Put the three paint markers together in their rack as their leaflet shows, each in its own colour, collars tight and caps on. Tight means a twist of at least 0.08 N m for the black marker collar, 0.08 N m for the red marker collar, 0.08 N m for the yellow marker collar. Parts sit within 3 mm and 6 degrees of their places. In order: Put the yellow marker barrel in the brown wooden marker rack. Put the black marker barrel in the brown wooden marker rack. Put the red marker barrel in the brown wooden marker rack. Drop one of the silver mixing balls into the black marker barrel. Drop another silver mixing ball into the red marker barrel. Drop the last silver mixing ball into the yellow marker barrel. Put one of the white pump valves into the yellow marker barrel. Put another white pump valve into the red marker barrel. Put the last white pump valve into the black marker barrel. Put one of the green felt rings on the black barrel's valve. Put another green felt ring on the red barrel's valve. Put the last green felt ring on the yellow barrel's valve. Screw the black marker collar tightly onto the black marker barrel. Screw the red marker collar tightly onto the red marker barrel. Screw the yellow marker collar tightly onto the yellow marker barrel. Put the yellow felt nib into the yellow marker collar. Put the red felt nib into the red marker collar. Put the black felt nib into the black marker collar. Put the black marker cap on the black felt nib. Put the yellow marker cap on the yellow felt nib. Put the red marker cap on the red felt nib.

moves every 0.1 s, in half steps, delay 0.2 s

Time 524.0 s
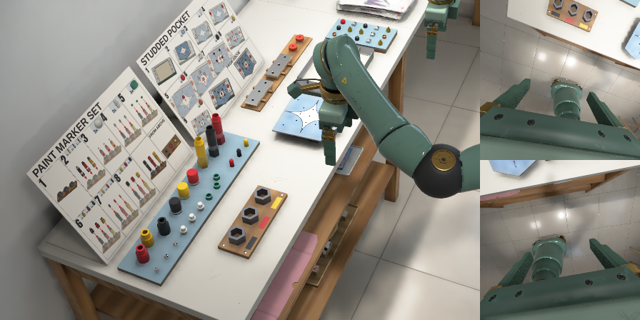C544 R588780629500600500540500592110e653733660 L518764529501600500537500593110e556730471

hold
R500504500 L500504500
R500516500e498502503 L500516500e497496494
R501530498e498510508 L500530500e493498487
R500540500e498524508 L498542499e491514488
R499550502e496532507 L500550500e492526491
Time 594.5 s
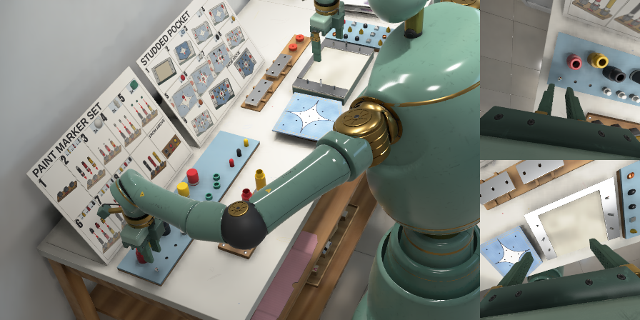C544 R524813678500600500558500582110e593758702 L408832516502600499544500590022e468763478

L501522498
L503510499
hold
hold
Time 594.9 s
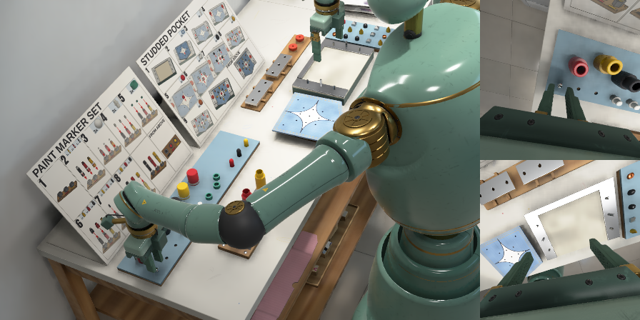C544 R524813678500600500558500582110e592758702 L408838516501600499544500590022e468764478

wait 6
L500502500
L498508499
L498516499
L500522500
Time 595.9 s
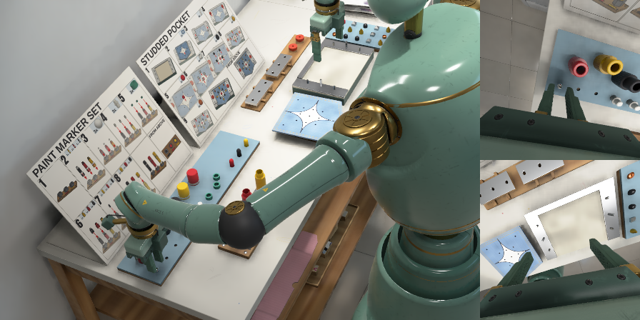C544 R524813678500600500558500582110e592758702 L408838516501600499543500590022e467764479

L500518500
L500510500
L502504501
hold
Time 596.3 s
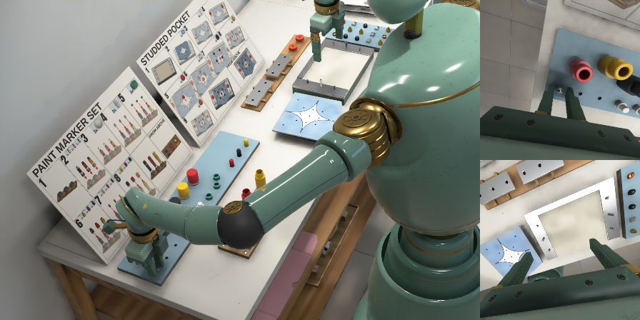C544 R524813678500600500558500582110e592758702 L408842516501600499544500590022e467765480

hold
L501498498
L501498498500500500478
hold
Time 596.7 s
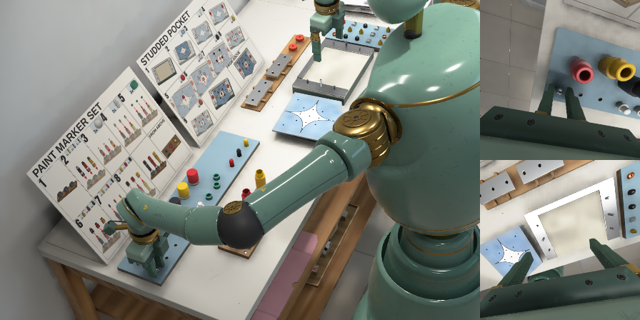C544 R524813678500600500558500582110e592758702 L408843516501600499544500590022e467765480

hold
hold
L500500500
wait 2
L500492500
L500482500
L501470498
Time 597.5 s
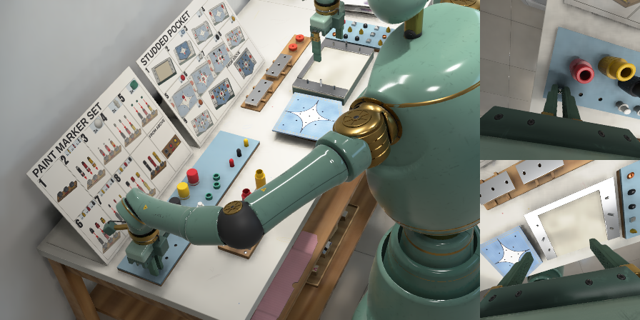C544 R524813678500600500558500582110e592758702 L408842516501600499544500590010e467765480

L503458499
L500442500
L500430500
L505422503500500500500
